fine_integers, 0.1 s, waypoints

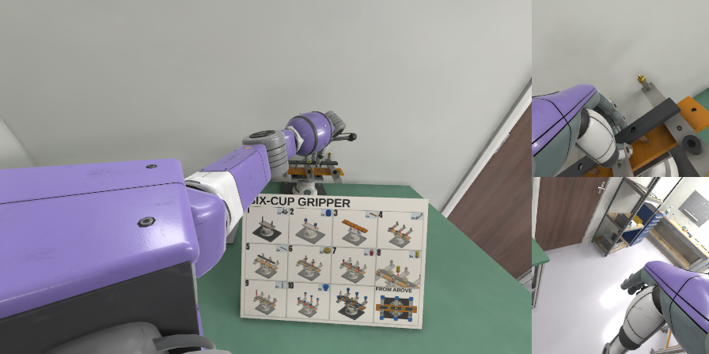R 380 -438 476, 0 0 -100, 98 -18 0, 96, tips 15 -12 123, 21 106 124, 4 106 125, -13 107 122. L 629 591 173, -2 8 -100, -49 -87 -6, 16, tips 16 -30 124, 24 -61 125, 7 -61 126, -10 -42 56. Base. Head 63 32. Camera 127 80 516, 39 76 -52, 89 -45 0
38026,-43776,47552,24085,20162,-28,9600,1500,-1197,12309,2110,10566,12424,397,10619,12530,-1252,10669,12162,62891,59102,17279,-29710,7757,642,1574,1554,-3035,12374,2383,-6091,12526,654,-6127,12552,-990,-4236,5589,0,0,0,11007,5503

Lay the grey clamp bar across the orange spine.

38028,-43795,47544,24087,20162,-27,9600,1493,-1193,12310,2112,10562,12425,393,10616,12531,-1256,10666,12164,62753,59070,16493,-29693,7881,532,102,1926,-6252,10923,2084,-4375,11863,528,-4413,11721,-985,-4105,5732,69,-47,-1,10988,5503
